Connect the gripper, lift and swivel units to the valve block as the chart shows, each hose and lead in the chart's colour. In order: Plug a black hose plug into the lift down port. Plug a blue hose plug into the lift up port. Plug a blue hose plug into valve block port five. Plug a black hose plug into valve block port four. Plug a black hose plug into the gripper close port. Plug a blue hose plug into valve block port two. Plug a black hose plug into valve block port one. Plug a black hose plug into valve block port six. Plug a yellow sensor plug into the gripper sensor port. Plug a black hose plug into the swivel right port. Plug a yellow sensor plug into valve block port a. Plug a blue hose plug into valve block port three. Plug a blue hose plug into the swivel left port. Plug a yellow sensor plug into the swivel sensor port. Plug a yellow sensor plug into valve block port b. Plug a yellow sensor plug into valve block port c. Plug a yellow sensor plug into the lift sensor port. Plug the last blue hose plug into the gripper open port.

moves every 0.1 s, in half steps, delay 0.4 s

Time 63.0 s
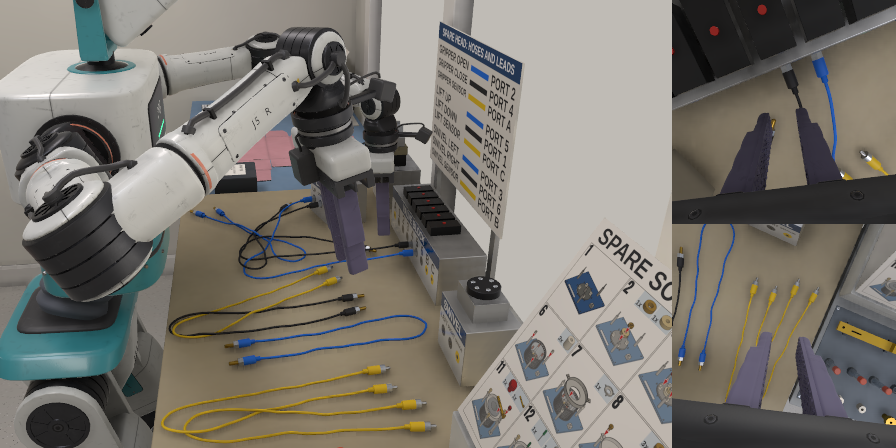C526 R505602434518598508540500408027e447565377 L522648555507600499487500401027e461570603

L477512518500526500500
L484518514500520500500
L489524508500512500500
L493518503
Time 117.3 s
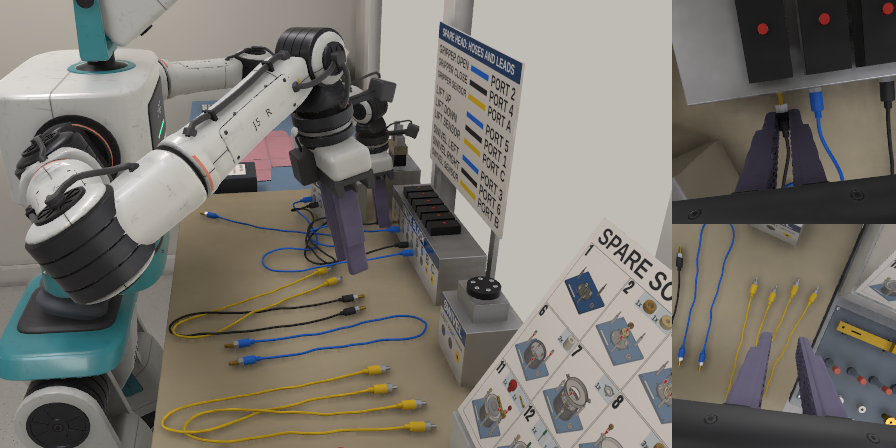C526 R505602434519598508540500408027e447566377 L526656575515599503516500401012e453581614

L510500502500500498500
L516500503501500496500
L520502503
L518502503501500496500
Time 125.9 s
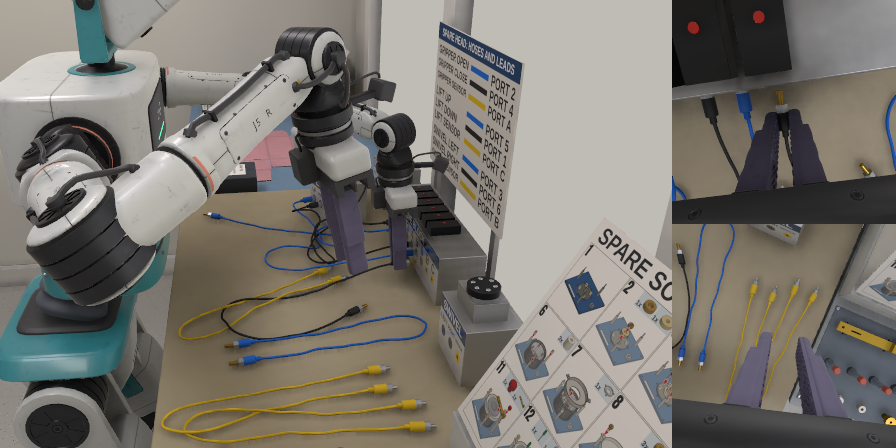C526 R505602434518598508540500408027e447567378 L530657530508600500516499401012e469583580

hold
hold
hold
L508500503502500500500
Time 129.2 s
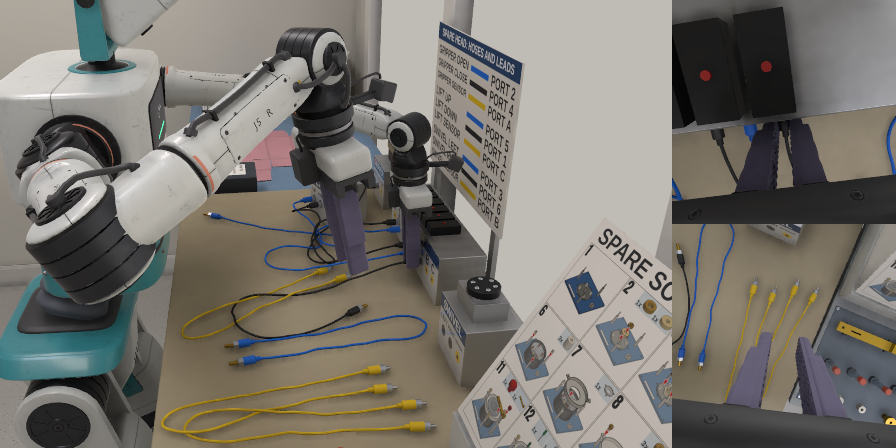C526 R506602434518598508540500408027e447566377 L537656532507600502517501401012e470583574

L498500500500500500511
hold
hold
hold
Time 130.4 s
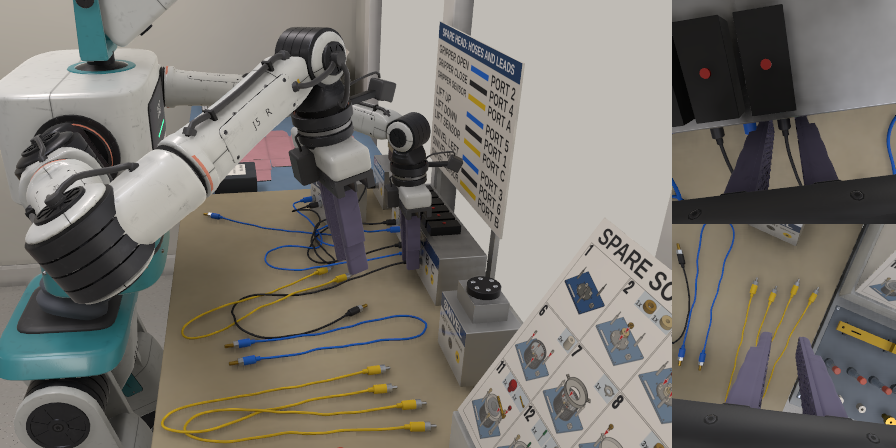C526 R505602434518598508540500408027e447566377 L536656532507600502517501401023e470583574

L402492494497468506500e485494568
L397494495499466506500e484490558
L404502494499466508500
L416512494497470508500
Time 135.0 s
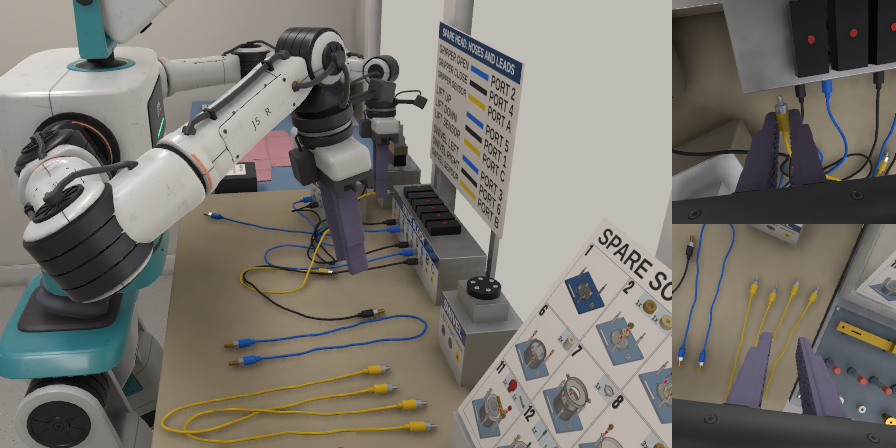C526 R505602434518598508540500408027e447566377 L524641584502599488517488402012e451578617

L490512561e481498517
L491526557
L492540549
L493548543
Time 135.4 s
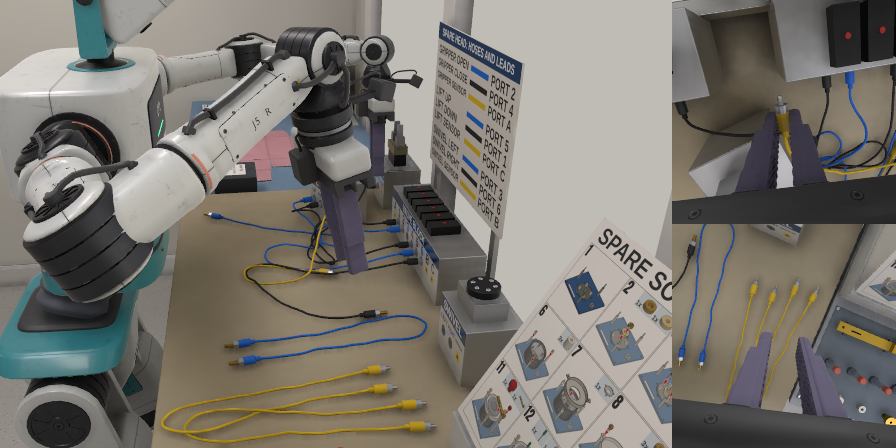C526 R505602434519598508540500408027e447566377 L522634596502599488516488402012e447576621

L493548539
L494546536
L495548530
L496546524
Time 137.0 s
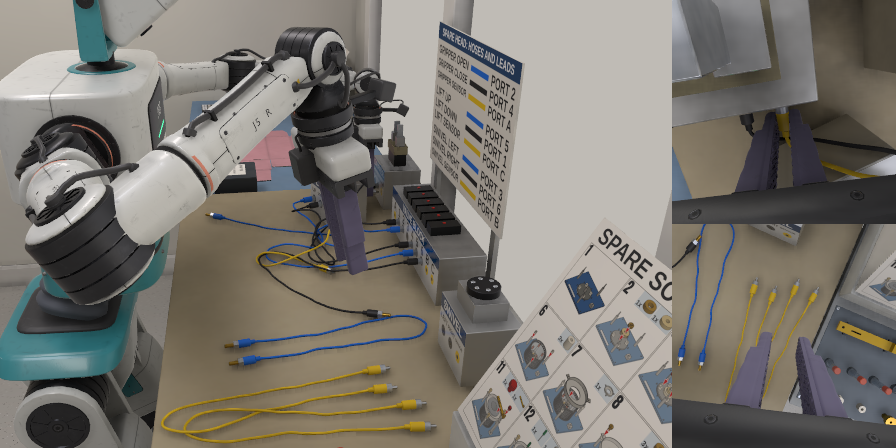C526 R505602434518598508540500408027e447566377 L518657618502599488516488402012e442585625

L510502502
L508500501
hold
hold
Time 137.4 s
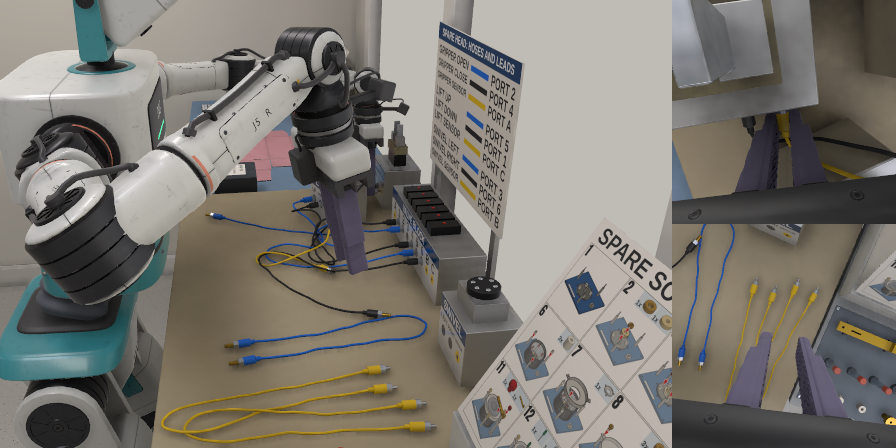C526 R505602434519598508540500408027e447566377 L519656619504599489517489402012e442585625

L510500502
L514500502501500496500
L516500503
L518502503501500494500
L520502503
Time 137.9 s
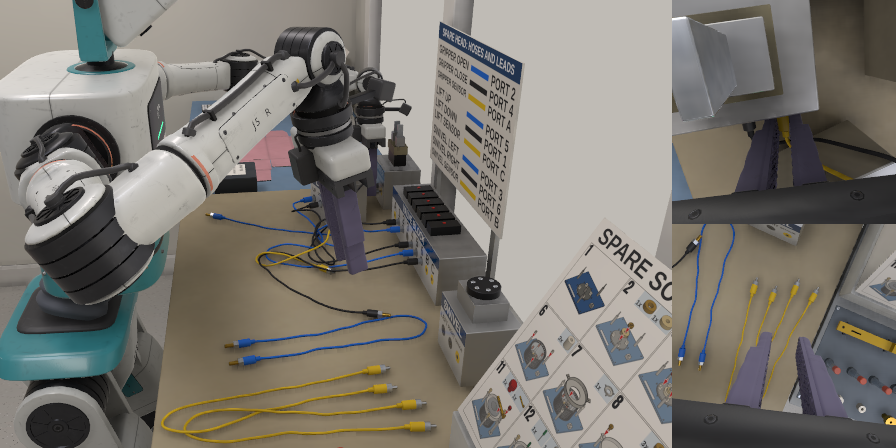C526 R505602434519598508540500408027e447566377 L520656619503599489517489402012e443585624

L522502504501500492500
L522502504
L518500503
hold
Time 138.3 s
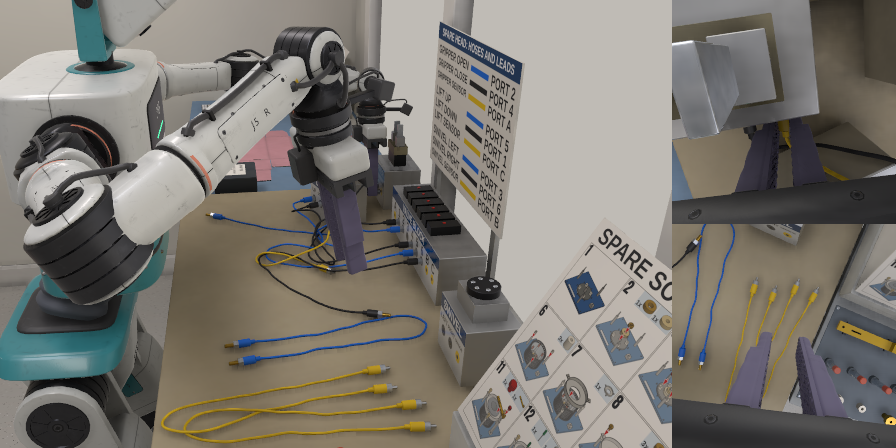C526 R505602434519598508540500409027e447566377 L521656619503599489516489402012e444585623

hold
L510500502e499492506
L504500501500498498500
L500500500
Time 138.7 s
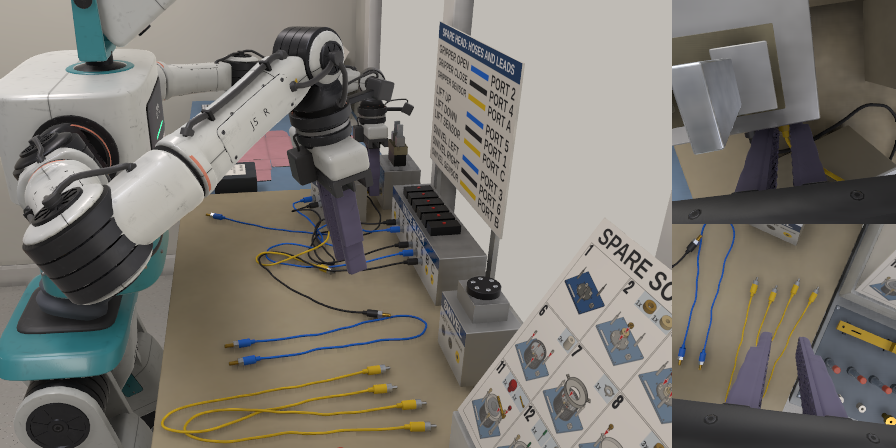C526 R505602434519598508540500408027e447566377 L522656619504599489516489402012e445585623

L496498499500500502500
hold
hold
hold
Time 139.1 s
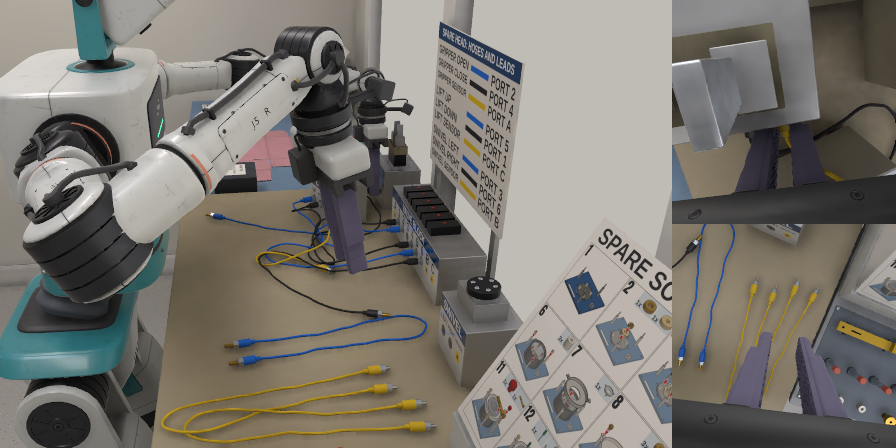C526 R505602434519598508540500408027e447566377 L522656619504599489516489402012e444584623

L496500499498500500511
hold
hold
hold
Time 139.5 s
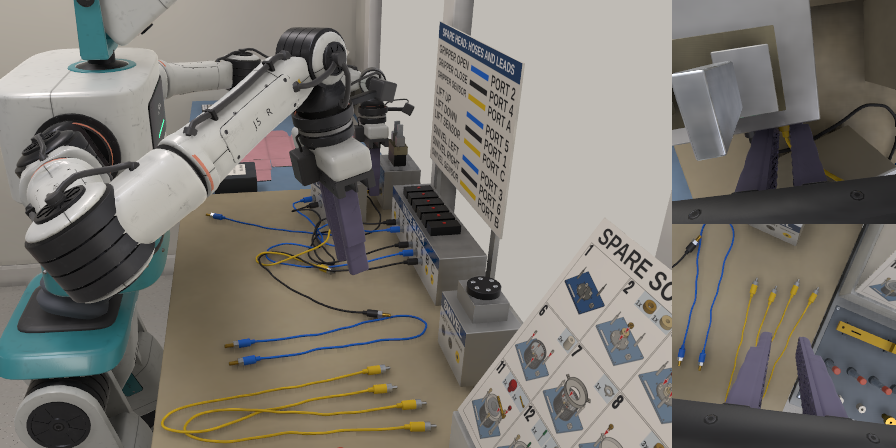C526 R505602434518598508540500408027e447566377 L522656619503599489517489402012e445584623

hold
hold
hold
hold
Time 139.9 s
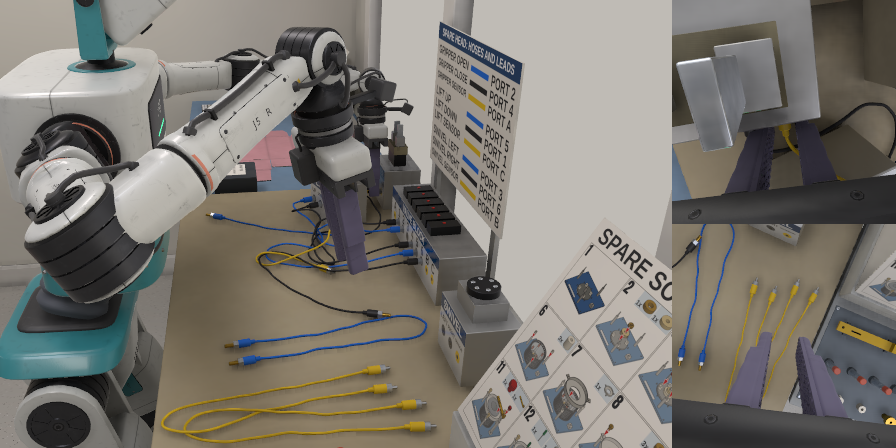C526 R505602434518598508540500408027e447566377 L521656619504599488517488402023e444584623

R501512516500504500500 L500478502
R504526537500510502500 L499452504
R509542558499516504500 L497428504
R513552571499520504500 L496412501
R514556577499522504500 L494402499
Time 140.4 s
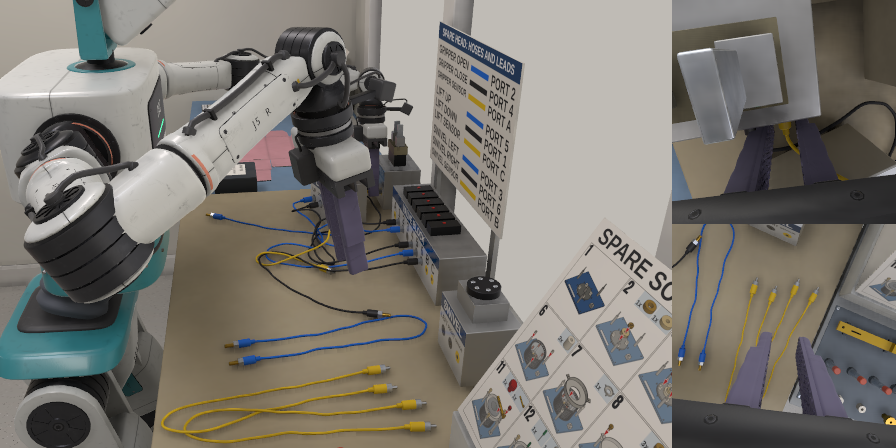C526 R505602435519598508540500408027e447566377 L521656619503599488517488402023e444584624

R513556579501522504500 L492396499e502452498
R513556581501522504500 L490394498e505448495
R515556582502522502500e559496558 L487396496e499452494
R513558581502522502500 L471404491502504498500
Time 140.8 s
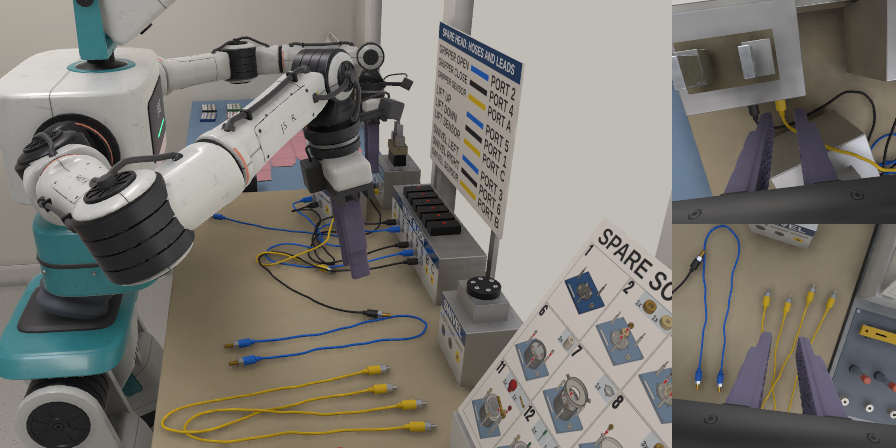C526 R508612448517598505528500404027e455565382 L520639620504599488517488402023e443578625

R513556581499522504500 L450416484505508495500
R513556581499522504500 L427442478505512493500
R515556582502522502500 L411468473508514491500
R513558579502522502500 L404486470508516489500
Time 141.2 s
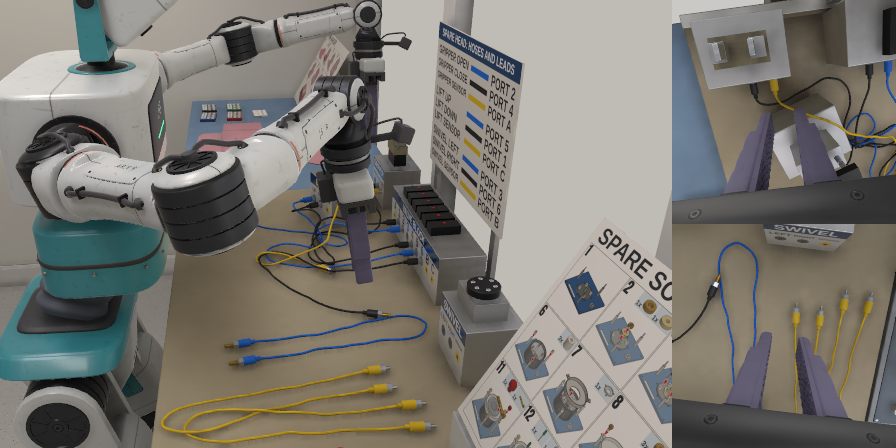C526 R511625466514599502511500401027e469564394 L518616619504599489516488402023e443568624

R512558577502522502500e536518577 L402492468508518489500
R512556565502518502500 L406494468506516489500
R510552550502514502500 L412496469506516491500
R507544532500510500500 L431498474505512495500
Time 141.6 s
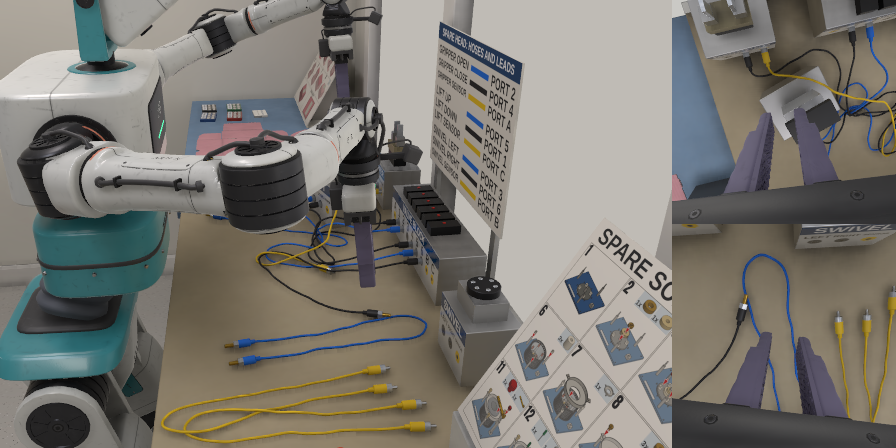C526 R513637484511599499494500400027e481566411 L501605614510599494506493400023e429566633

R505534517 L454498482503508496500
R503520509 L477500490
R500508502502500500500
hold
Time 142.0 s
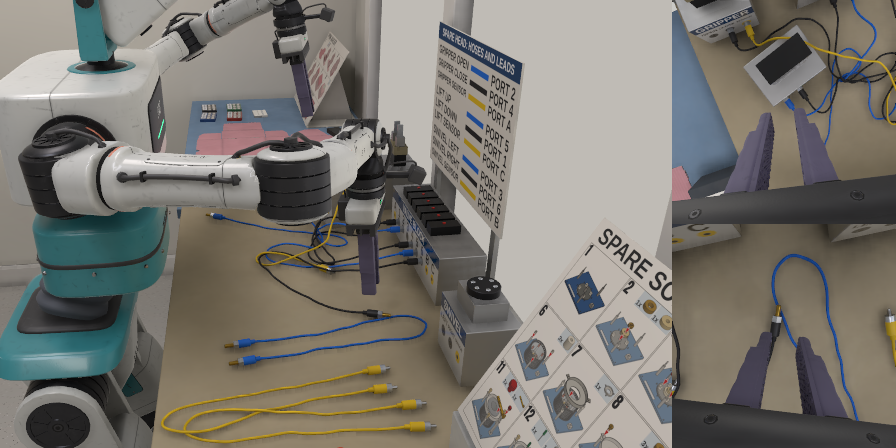C526 R515650497508600498481499402027e488571426 L481604608519598499494500400023e410569640

hold
hold
hold
R486506510
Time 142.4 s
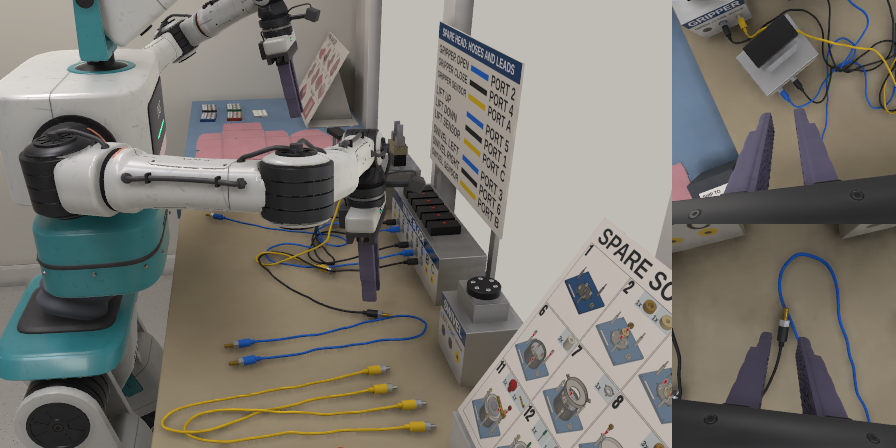C526 R516653498508600498480500402027e489574429 L477603606520598499492501400023e405570641

R475518516
R480534513
R493544505
R504542499 L500500500
R511530494e500508500
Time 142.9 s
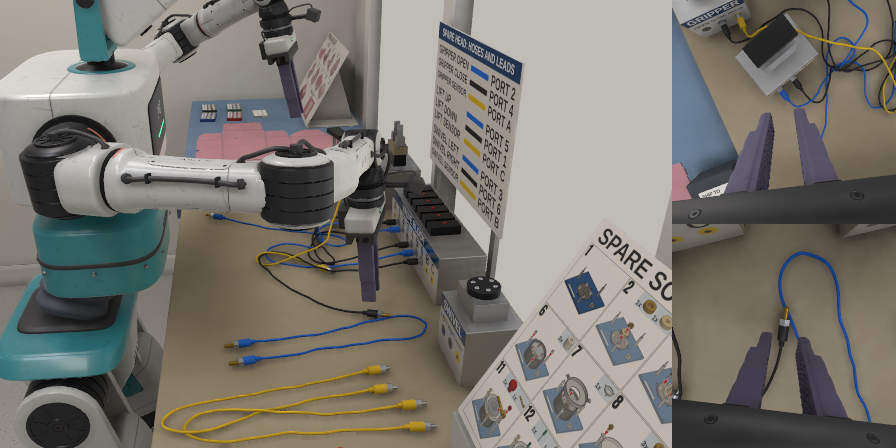C526 R514654499508600498480500402027e489574429 L477603606520598499492500400023e405570641

R518516491
R522504489
R515500492
hold
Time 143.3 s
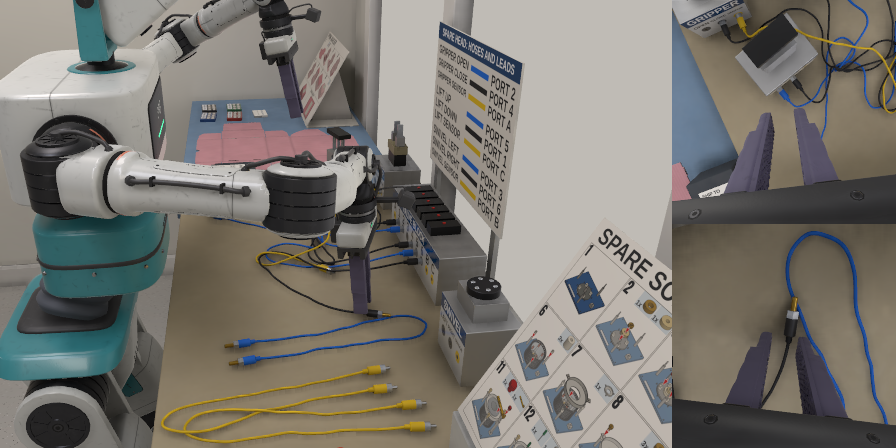C526 R512662500508600498480500402027e489579431 L477603606520598499492500400023e405570641

hold
hold
hold
hold
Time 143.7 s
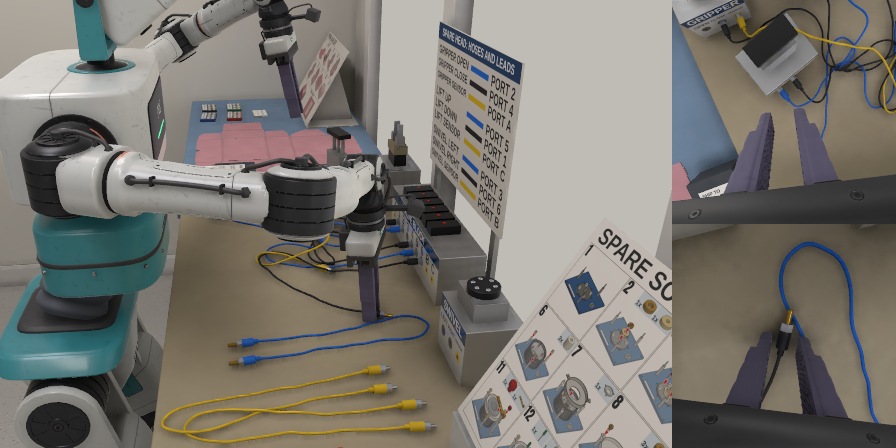C526 R516664499508600498480500402027e489579430 L477603606520598499492500400023e405570641

R502500500500504500500
R504500501500508500500
R504500501500508500500
R504500501500508500500
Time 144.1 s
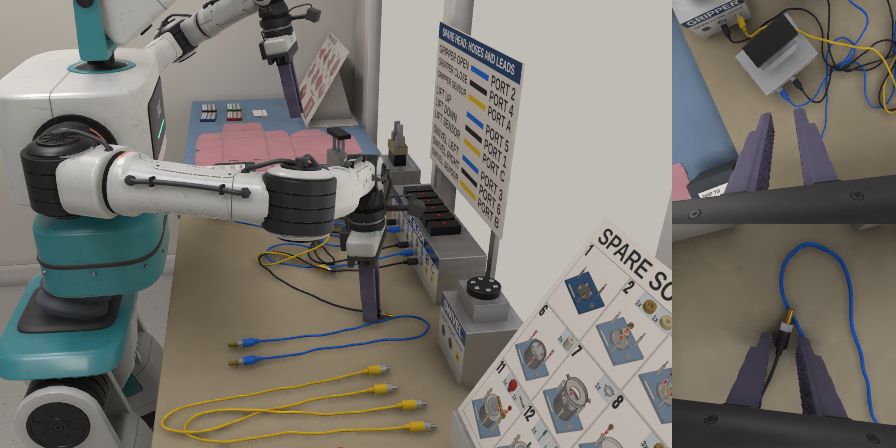C526 R516664499508600498480500402027e489579430 L477603606520598499492500400023e405570641

R504500501500510500500
R504500501500510500500
hold
hold
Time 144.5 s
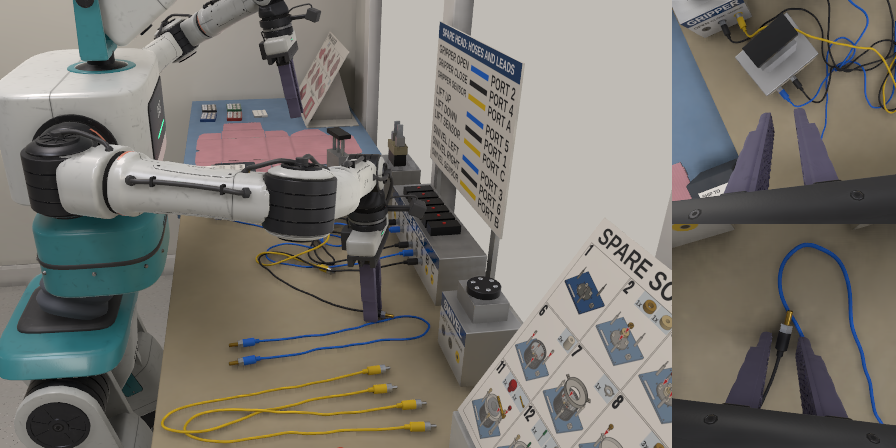C526 R517664499508600498476500403027e489579431 L477603606520598499492500400023e405570641

R500500500500500500473
hold
hold
hold
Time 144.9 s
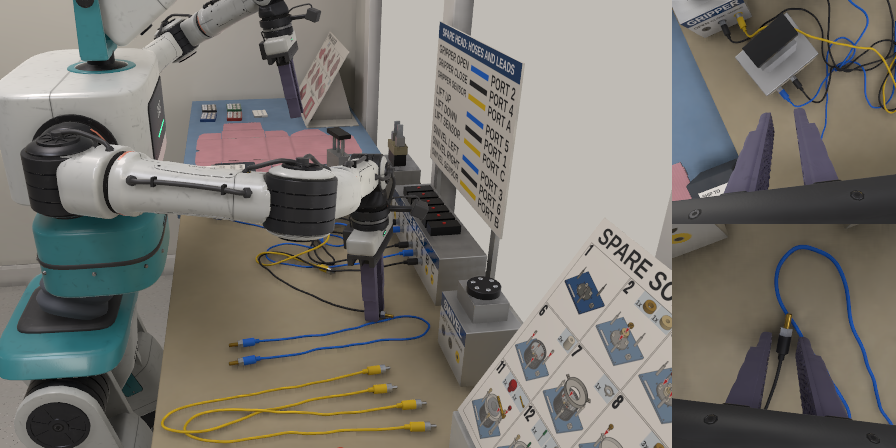C526 R517664499508600497470500405027e489579431 L477603606520598499492500400023e405570641

hold
hold
R500480500
R500458498500498500500
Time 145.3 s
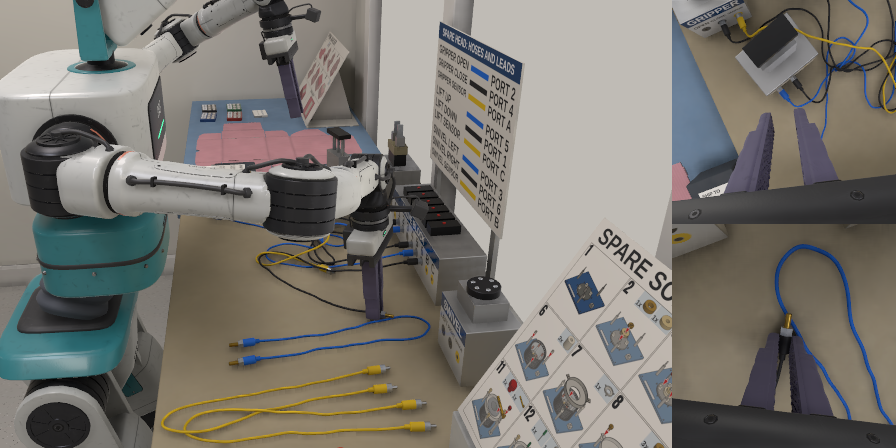C526 R517664499508600497470500405012e489579431 L477603606520598499492500400023e405570641

R504442487500492500500
R511438469500484500500
R523452445500476500500e487472455
R537472425500470500500
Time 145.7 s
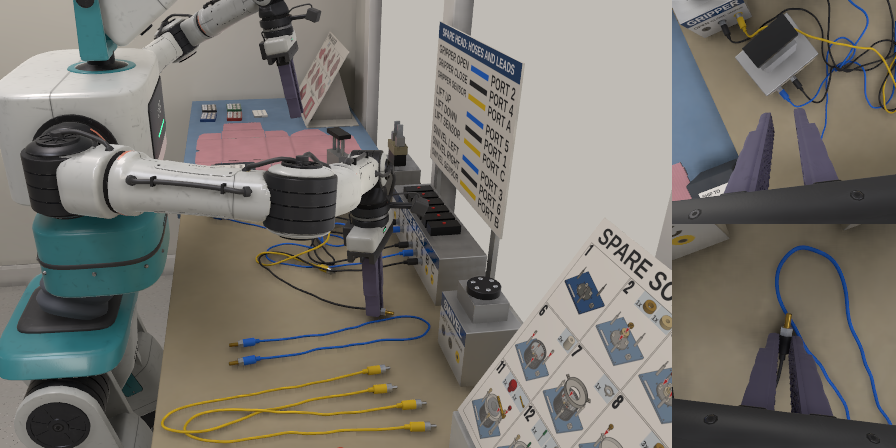C526 R517661499508600498470500405012e489579431 L477603606520598499492500400023e405570641

R541490413500470502500
R543498410500470500500
R543500414498470500500
R540500419498472500500
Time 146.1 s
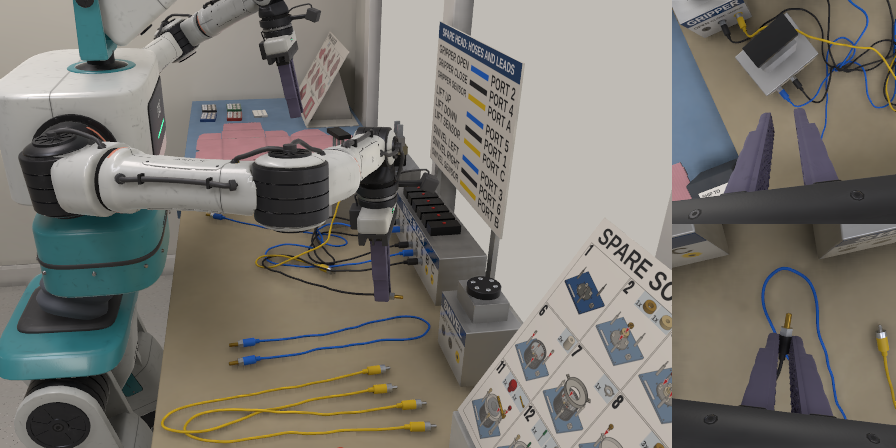C526 R521650490508600499484500401012e487573424 L477603606520598499492500400023e405570641

R530512438498480500500e484504471
R521524459498486498500e489502482
R510530477498492498500 Le498498500
R503528492
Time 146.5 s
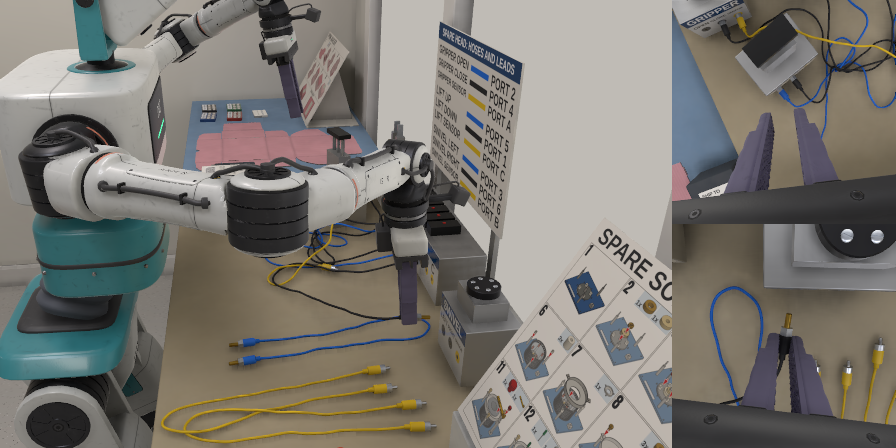C526 R530649471508600501507500400012e482573411 L477603606520598499492500400023e405570641

R502516498
hold
R500500500
hold
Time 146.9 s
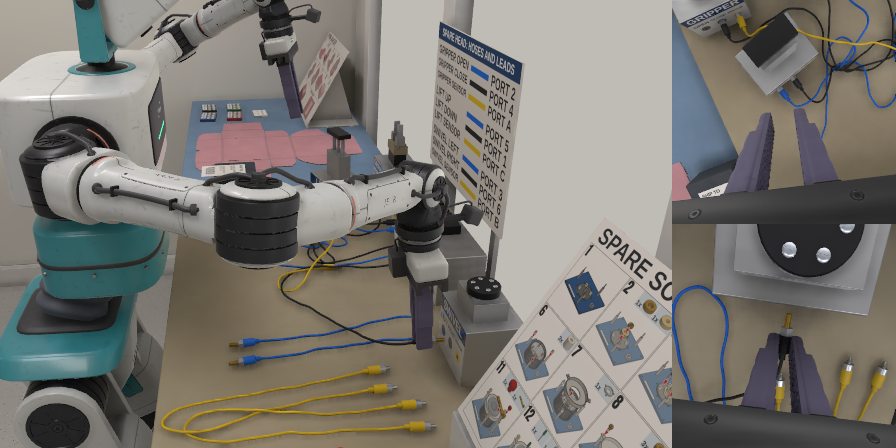C526 R534654463509600501516500401012e480575406 L477603606520598499492500400023e405569641

hold
R507500505502498502500
R513502508501498504500
R511502506
R510500504
R512498502
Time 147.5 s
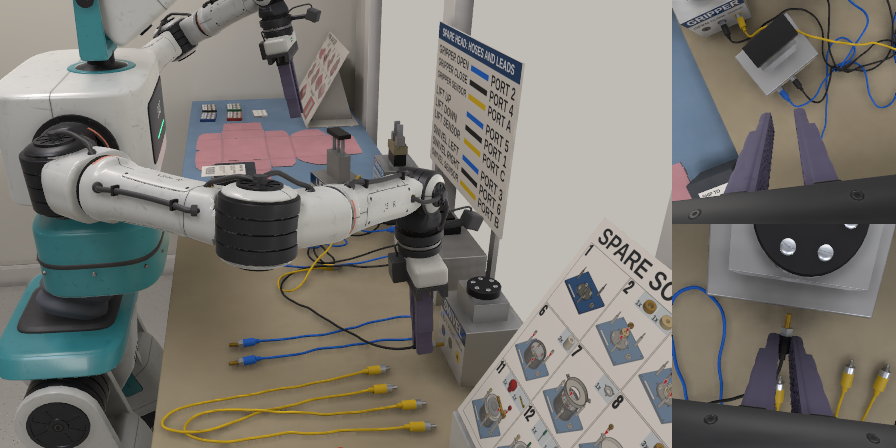C526 R534655463509600501516500401012e480575406 L477603606520598499492500400023e405569641

R512500502
R508500501
hold
hold
